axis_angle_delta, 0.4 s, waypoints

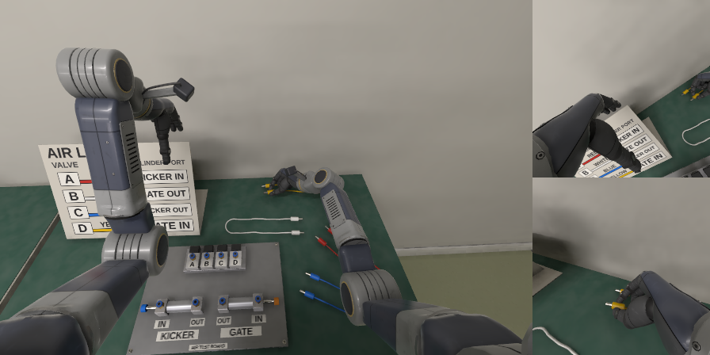R 649 -51 41, -5 60 -80, 100 9 1, 0, tips 15 36 124, 16 59 125, 6 44 64, -10 41 57, -21 40 52. L 560 194 343, 0 0 -100, -100 0 0, 96, tips 15 12 123, 21 -106 124, 4 -106 125, -13 -107 122, -28 -104 102. Base. Camera 114 -4 695, 67 -3 -74, -5 -100 0

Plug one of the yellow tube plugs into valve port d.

right position: -1.3 0.6 3.4; rotation: -0.65 -0.55 0.52 11.2; thumb: 0.3 1.5 -0.5; index: 0.2 -1.5 -0.6; middle: 0.0 0.1 -0.2; ring: -0.1 0.1 0.0; little: 0.0 0.1 -0.1
left position: 0.0 0.0 0.0; rotation: 0.45 -0.88 -0.14 0.1
base: 0.0 0.0 0.0
